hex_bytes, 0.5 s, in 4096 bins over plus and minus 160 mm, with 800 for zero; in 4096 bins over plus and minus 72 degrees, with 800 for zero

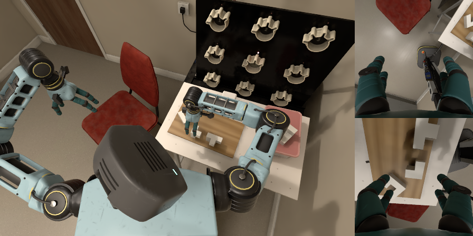R 10 898 473, 0 100 0, -31 0 -95, 94, tips 19 -56 131, 19 54 132, -19 55 132, -19 -54 131. L -420 610 409, 0 100 0, 100 0 4, 112, tips 19 66 131, 19 -66 131, -19 -66 131, -19 66 131. Base. Camera 1020, -7 87 49, 100 8 0

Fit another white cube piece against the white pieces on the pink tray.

A3A83E7F08037FE3511E88008008008008008008008008008008008008018047FF800800800000800800800800800800800800800800800800800800800
